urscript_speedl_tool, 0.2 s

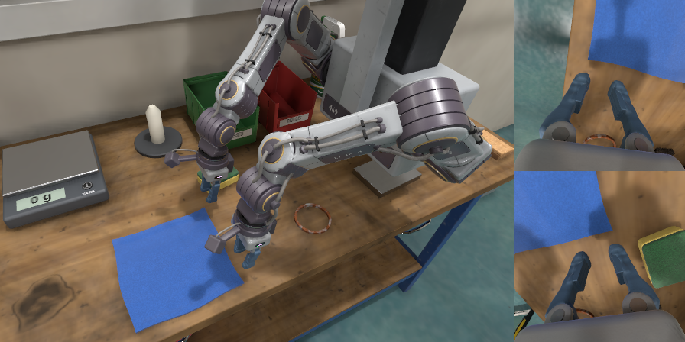R -79 585 532, -12 99 -6, -46 0 89, 22. L 7 585 369, -11 99 -6, -46 0 89, 22. Base. Camera 668, 4 69 72, 100 -5 0

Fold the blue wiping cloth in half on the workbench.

speedl(in_tool([0.038, -0.001, 0.116, 0.00, 0.00, 0.00]), a=5) # right
rq_move(176) # right
speedl(in_tool([0.041, 0.000, 0.111, 0.01, 0.01, 0.00]), a=5) # left
rq_move(176) # left
set_base([0.000, 0.000, 0.00])
